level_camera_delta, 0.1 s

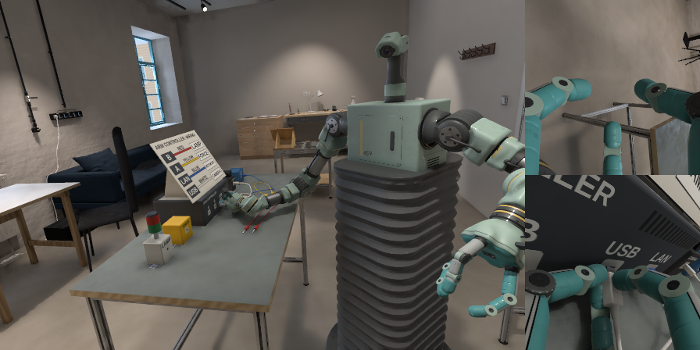R -238 500 1396, -65 11 76, 75 -10 65, 9, tips 0 -14 143, 5 6 142, -14 -7 144. L 299 358 430, -72 61 -31, -56 -79 -25, 46, tips 0 31 147, 26 -15 146, -27 -15 146. Base. Camera 546, -2 27 96, 100 9 0

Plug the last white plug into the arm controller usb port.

R497500501499499500509t500492503i484489489m528499484 L499500500500500500500t500500500i499500500m500500500 B500500500
